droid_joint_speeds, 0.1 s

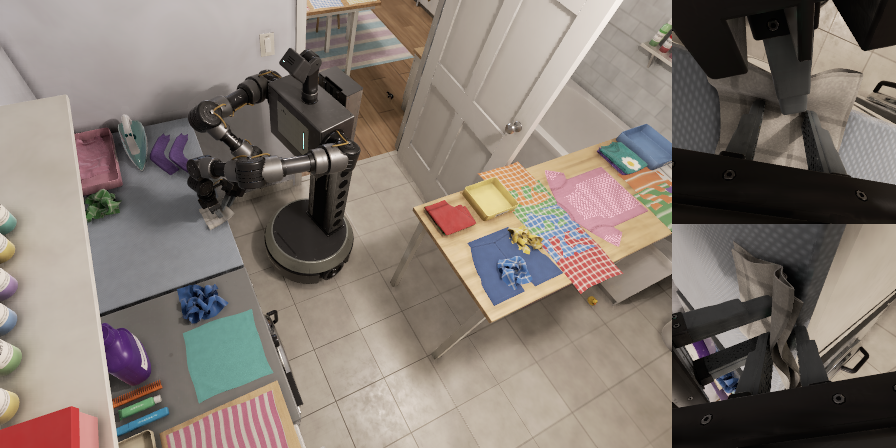R joints 103 -13 -130 123 -73 -54 126, 493 -6 860, 72 21 -66, -63 -18 -75, 23. L joints 101 -9 -119 68 -68 30 -19, 526 -7 857, -17 3 -99, 12 99 1, 38. Torso joints 678. Base. Camera 848 984 2238, -42 -38 -83, -77 64 9

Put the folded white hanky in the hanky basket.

[0.00, 0.01, 0.00, 0.01, 0.01, 0.00, -0.01, 0.82, 0.00, 0.00, 0.00, 0.00, 0.00, 0.00, 0.00, 0.66, 0.000, 0.000, 0.000, 0.00]
